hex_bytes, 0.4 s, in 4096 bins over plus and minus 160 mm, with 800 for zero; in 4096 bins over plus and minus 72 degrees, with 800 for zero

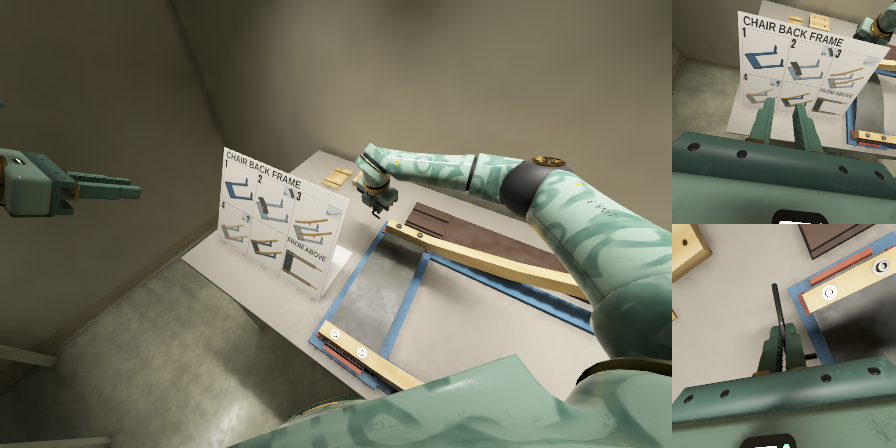R 130 493 497, 19 95 25, 69 6 -72, 6. L -355 244 293, 41 65 64, 83 2 -55, 24. Base. Head -14 49. Camera 607, 0 75 66, 100 0 0

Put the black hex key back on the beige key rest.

800800800800800800FEF800800800800800800C75A12908841800800
